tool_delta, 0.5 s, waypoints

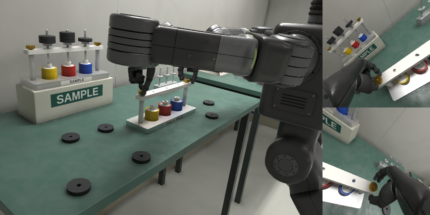R 139 276 1132, 0 100 1, -65 -1 76, 46, tips 15 16 124, 23 77 125, 7 77 125, -10 40 66, -21 39 59. L -41 273 900, 0 100 0, 78 0 -63, 4, tips 2 -33 124, 27 -60 126, 7 -45 69, -10 -42 61, -21 -41 55. Base. Camera 1272, 3 35 94, 100 -9 0

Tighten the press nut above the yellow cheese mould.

R500500500500501499499t500500500i500500500m500501500r500500500l501500500 L500500500500500500508t502507500i498493500m500500499r500500499l500500500 B500500500
